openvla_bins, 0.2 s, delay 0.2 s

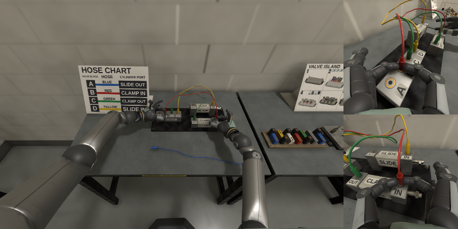R 259 17 852, -26 -48 84, 96 -21 18, 6, tips 0 -14 129, 23 77 145, 0 10 132, -23 78 145. L -36 -19 890, 82 -15 55, 51 65 -57, 6, tips 0 14 129, 23 -77 145, 0 -10 131, -23 -89 140. Base. Camera 721, 0 -66 -75

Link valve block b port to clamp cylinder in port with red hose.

128 129 129 128 128 128 0 128 128 128 128 128 128 128 128 128 128 128 128 128 128 128 128 128 128 0 128 128 128 128 128 128 128 128 128 128 128 128 128 128 128
